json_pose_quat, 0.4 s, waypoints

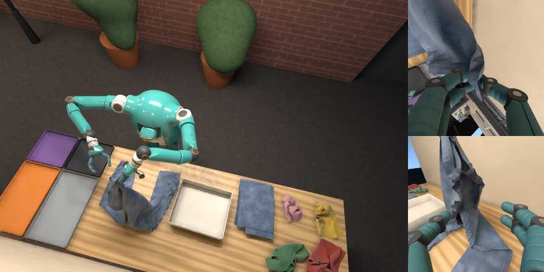R 475 -182 1130, 75 64 -18, 65 -76 0, 78, tips 0 -48 145, 12 47 147, -12 47 146. L 575 26 1299, 58 -49 -65, 75 2 66, 0, tips 0 7 144, 12 -9 146, -12 -5 146. Base. Camera 836 486 2483, -48 -6 -87, -23 97 5
{"right": {"position": [0.475, -0.182, 1.130], "rotation": [0.222, -0.720, -0.262, -0.602], "gripper": 0.078, "thumb": [0.000, -0.048, 0.145], "index": [0.012, 0.047, 0.147], "middle": [-0.012, 0.047, 0.146]}, "left": {"position": [0.575, 0.026, 1.299], "rotation": [0.413, 0.697, 0.581, 0.074], "gripper": 0.000, "thumb": [0.000, 0.007, 0.144], "index": [0.012, -0.009, 0.146], "middle": [-0.012, -0.005, 0.146]}, "base": [0.000, 0.000, 0.000]}

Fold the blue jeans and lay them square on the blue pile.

{"right": {"position": [0.475, -0.183, 1.130], "gripper": 0.079, "thumb": [0.000, -0.049, 0.145], "middle": [-0.012, 0.048, 0.146]}, "left": {"position": [0.575, 0.026, 1.300], "rotation": [0.414, 0.697, 0.581, 0.075], "thumb": [0.000, -0.015, 0.131], "index": [0.012, 0.010, 0.137], "middle": [-0.012, 0.014, 0.136]}}
